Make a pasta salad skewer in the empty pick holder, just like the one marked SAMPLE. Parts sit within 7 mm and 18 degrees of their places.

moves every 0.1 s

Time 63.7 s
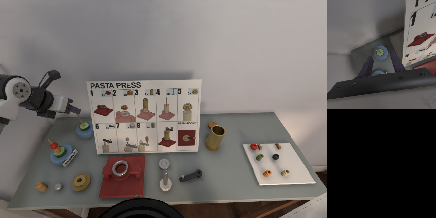C547 R415611348507586550599501484049e405597237

R537476484498502500497e498483499
R543482486497502500500e498486504
R546485488497502500500e498485508
R547487492497503500500
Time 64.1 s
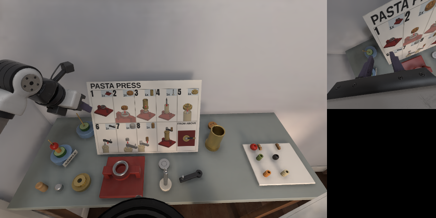C547 R433602342508588546598501482046e404590237

R547489495497504500500
R548491497497504500500
R549493498496504500497
R549493498497504501500
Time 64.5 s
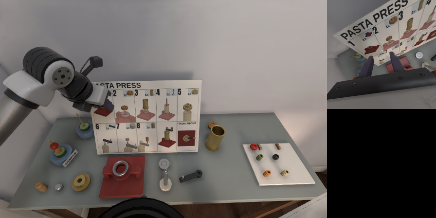C547 R453598340510590542597500476046e403582246

R549493498497504501500
R549494499497503500500
R550497499498504500500
R550498500498504500500
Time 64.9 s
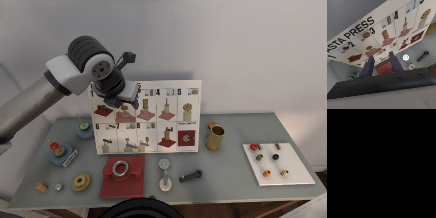C547 R475595340511592538596501471043e405573261

R549498500498504500497e512484541
R549498498499504500500
R549499496500504500500
R548500494500504499500
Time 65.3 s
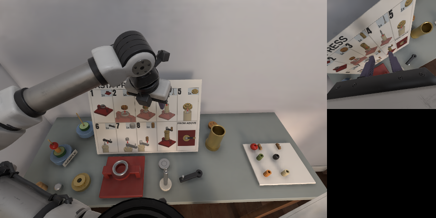C547 R496594339512593535594501466040e412564278

R548502492500504499500
R548505491501503499500
R549507490502503499497
R548508489502504499500
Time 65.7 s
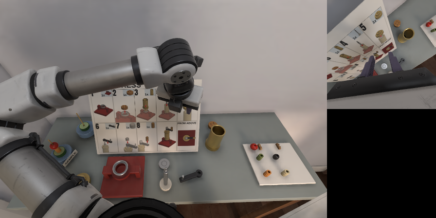C547 R514596336514592536592500462040e422556293

R547508489501504499500e532489536
R546510488501504499500
R546513487502504499500
R546515487502503499500
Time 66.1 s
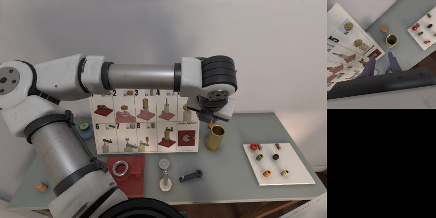C547 R537601330517591537590501456037e437551308

R547516488502503499500
R546517488502503498497
R544517486502503498500e547502527
R543518485502503498500e549517529
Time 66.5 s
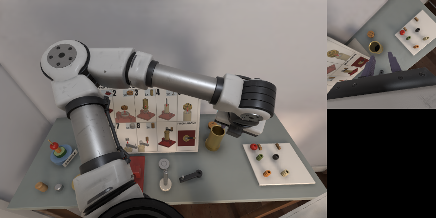C547 R555608325520590539588500453037e457549321

R542520485502503499500e550521527
R541522485502503499500
R540524484502503499500
R538526483502502498500
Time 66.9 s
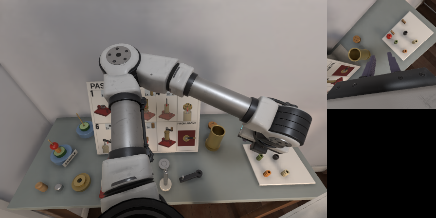C547 R575618318523588540586501449034e479555330

R536529483501502498500
R533531484501502499500
R530532484502502499500
R525530485
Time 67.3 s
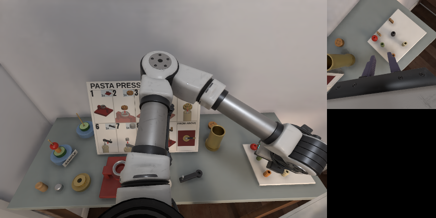C547 R588630311525587541585501447034e499561333

R520525487501501499500
R514518491
R509511494
R504505497500500499500
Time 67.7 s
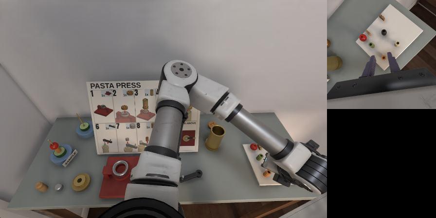C547 R596639307527587542584501446034e509567333

hold
hold
hold
hold
R500503500
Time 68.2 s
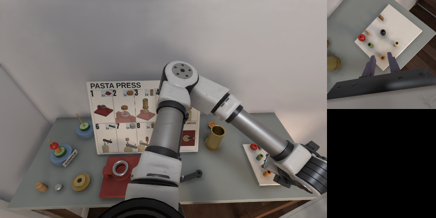C547 R597640306527586542584500446034e509567333

R500506500
R499509500
R499511500
R500513500
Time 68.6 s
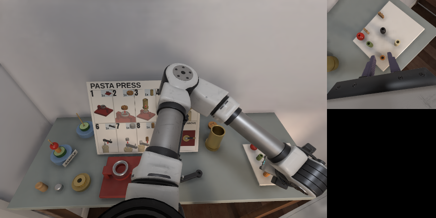C547 R596644306527586542584500446034e510569333

R500514500
R499515500
R499514500
R500510500
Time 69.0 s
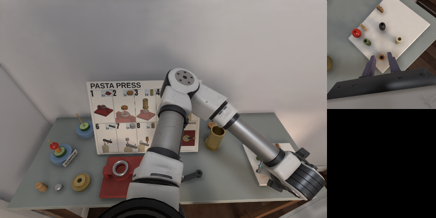C547 R596650306527586542584500446034e511573333

R500506500
hold
hold
hold
R500500500500500500497
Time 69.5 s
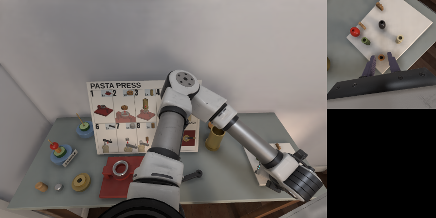C547 R596651306527586542584500446034e511574333

hold
hold
R500500500500500500497
hold
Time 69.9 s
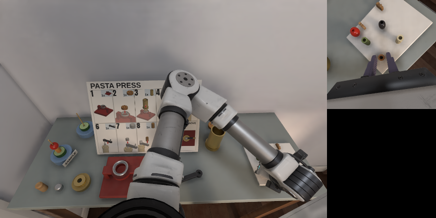C547 R596651306527586542584500446027e511574333

R500500500500500500497
hold
R500500500500500500497
hold
